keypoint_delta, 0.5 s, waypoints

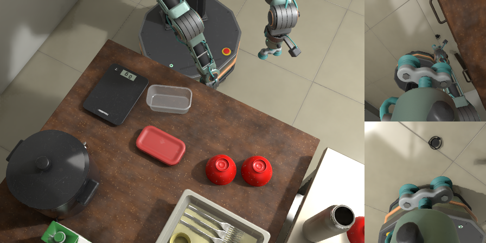R 102 1676 827, -1 100 3, -94 0 -34, 40. L 278 1099 714, 0 100 0, -96 0 -28, 40. Camera 2043, -1 92 39, 100 1 0

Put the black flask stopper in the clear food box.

R494574515501499500506500488 L500501500
